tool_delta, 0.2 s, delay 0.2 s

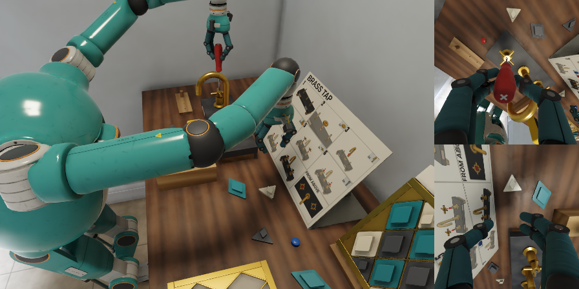R 159 543 627, 0 100 0, -97 0 -23, 44, tips 0 -31 146, 12 30 147, -12 30 147. L -2 414 988, 0 100 0, 80 0 -60, 19, tips 0 18 145, 12 -20 146, -12 -17 146. Base. Camera 692, -1 65 76, 100 2 0

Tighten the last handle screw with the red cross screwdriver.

R500499499500500500499t500500500i500500500m500500500 L501500506500499568485t500495499i500507499m500501500 B500500500
